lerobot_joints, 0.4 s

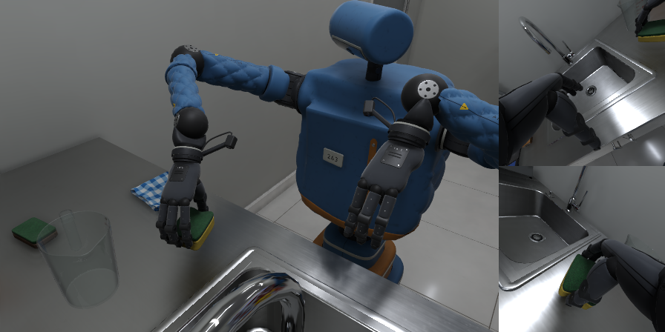R joints -55 140 63 100 84 -39 50, 619 -129 75, 2 19 -98, 93 35 9, 77, tips 17 0 124, 28 93 125, 6 94 124, -17 91 121. L joints 109 47 -68 127 76 -102 75, 472 176 167, 0 0 -100, -100 0 0, 96, tips 17 13 122, 29 -106 123, 6 -107 125, -18 -107 121. Torso joints 273. Camera 994 329 563, -67 -55 -51, -63 78 -1
{"right_j1.pos": -54.7, "right_j2.pos": 140.2, "right_j3.pos": 62.7, "right_j4.pos": 100.3, "right_j5.pos": 84.1, "right_j6.pos": -38.7, "right_j7.pos": 49.9, "right_grip.pos": 80, "right_thumb_x.pos": 17.4, "right_thumb_y.pos": 0.3, "right_thumb_z.pos": 124.2, "right_index_x.pos": 27.8, "right_index_y.pos": 93.5, "right_index_z.pos": 124.8, "right_middle_x.pos": 5.6, "right_middle_y.pos": 94.4, "right_middle_z.pos": 124.4, "right_ring_x.pos": -16.5, "right_ring_y.pos": 91.0, "right_ring_z.pos": 120.9, "left_j1.pos": 108.9, "left_j2.pos": 46.9, "left_j3.pos": -68.2, "left_j4.pos": 127.0, "left_j5.pos": 76.0, "left_j6.pos": -101.9, "left_j7.pos": 75.2, "left_grip.pos": 100, "left_thumb_x.pos": 16.9, "left_thumb_y.pos": 12.6, "left_thumb_z.pos": 122.0, "left_index_x.pos": 29.1, "left_index_y.pos": -106.0, "left_index_z.pos": 123.5, "left_middle_x.pos": 5.6, "left_middle_y.pos": -106.9, "left_middle_z.pos": 124.6, "left_ring_x.pos": -18.0, "left_ring_y.pos": -107.0, "left_ring_z.pos": 121.0, "t1.pos": 273.2}

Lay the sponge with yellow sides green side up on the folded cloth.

{"right_j1.pos": -46.9, "right_j2.pos": 125.9, "right_j3.pos": 55.9, "right_j4.pos": 113.1, "right_j5.pos": 76.2, "right_j6.pos": -42.6, "right_j7.pos": 59.1, "right_grip.pos": 65, "right_thumb_x.pos": 17.2, "right_thumb_y.pos": 6.0, "right_thumb_z.pos": 124.8, "right_index_x.pos": 28.0, "right_index_y.pos": 91.2, "right_index_z.pos": 125.5, "right_middle_x.pos": 5.6, "right_middle_y.pos": 92.5, "right_middle_z.pos": 124.4, "right_ring_x.pos": -16.8, "right_ring_y.pos": 88.9, "right_ring_z.pos": 120.9, "left_j1.pos": 108.8, "left_j2.pos": 46.9, "left_j3.pos": -68.3, "left_j4.pos": 127.0, "left_j5.pos": 75.9, "left_j6.pos": -101.8, "left_j7.pos": 75.1, "left_grip.pos": 100, "left_thumb_x.pos": 16.9, "left_thumb_y.pos": 12.6, "left_thumb_z.pos": 122.0, "left_index_x.pos": 29.1, "left_index_y.pos": -106.0, "left_index_z.pos": 123.5, "left_middle_x.pos": 5.6, "left_middle_y.pos": -106.9, "left_middle_z.pos": 124.6, "left_ring_x.pos": -18.0, "left_ring_y.pos": -107.0, "left_ring_z.pos": 121.0, "t1.pos": 273.5}
